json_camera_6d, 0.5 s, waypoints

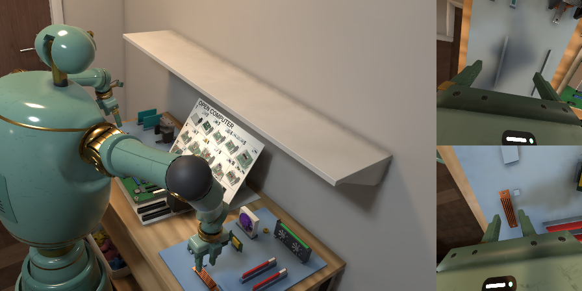R -38 352 1132, -11 84 53, 81 -23 54, 38. L -464 -119 1681, 9 75 66, 62 47 -62, 110. Base. Camera 964, 11 -84 -53
{"right": {"position": [-0.038, 0.352, 1.132], "rotation": [-0.578, -0.485, 0.656, 0.809, -0.233, 0.540], "gripper": 0.038}, "left": {"position": [-0.464, -0.119, 1.681], "rotation": [0.778, -0.465, 0.422, 0.621, 0.474, -0.624], "gripper": 0.110}, "base": [0.000, 0.000, 0.000]}

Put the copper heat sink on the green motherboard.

{"right": {"position": [-0.038, 0.359, 1.136], "rotation": [-0.590, -0.481, 0.648, 0.800, -0.240, 0.551], "gripper": 0.042}, "left": {"position": [-0.464, -0.119, 1.682], "rotation": [0.778, -0.465, 0.422, 0.621, 0.474, -0.624], "gripper": 0.110}, "base": [0.000, 0.000, 0.000]}
